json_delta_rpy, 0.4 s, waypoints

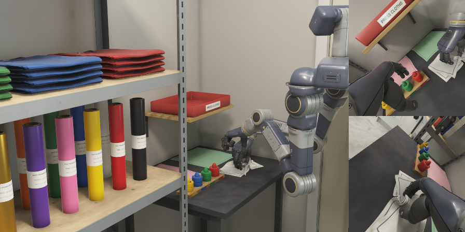R 498 -132 776, 5 -1 -100, 14 99 0, 30, tips 15 26 124, 23 71 125, 6 71 125, -10 40 65, -21 39 59. L 433 73 915, 21 -3 -98, -96 16 -21, 68, tips 15 -5 124, 24 -88 125, 6 -88 125, -10 -40 67, -21 -39 60. Base. Camera -461 1659 1490, 59 -77 -22, -80 -61 -2

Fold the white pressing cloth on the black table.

{"right": {"position": {"x": -0.6, "y": 0.2, "z": -2.5}, "rotation": {"roll": 0.0, "pitch": 0.1, "yaw": 0.0}, "grip": 0.49, "thumb": {"thumb_x": -0.3, "thumb_y": -11.0, "thumb_z": 0.5}, "index": {"index_x": -2.1, "index_y": 6.5, "index_z": 0.1}, "middle": {"middle_x": -2.0, "middle_y": 10.2, "middle_z": -0.3}, "ring": {"ring_x": -0.5, "ring_y": 0.4, "ring_z": 0.9}, "little": {"little_x": 0.0, "little_y": 0.4, "little_z": 0.4}}, "left": {"position": {"x": 0.0, "y": -0.2, "z": -0.4}, "rotation": {"roll": -0.1, "pitch": 0.2, "yaw": 0.0}, "thumb": {"thumb_x": 0.1, "thumb_y": 0.3, "thumb_z": 0.0}, "index": {"index_x": 0.0, "index_y": -0.1, "index_z": 0.0}, "middle": {"middle_x": 0.1, "middle_y": -0.5, "middle_z": 0.0}, "ring": {"ring_x": 0.1, "ring_y": -0.1, "ring_z": -0.2}, "little": {"little_x": -0.5, "little_y": -0.1, "little_z": -0.5}}, "base": {"forward": -0.1, "left": -0.3, "turn_left": 0.0}}
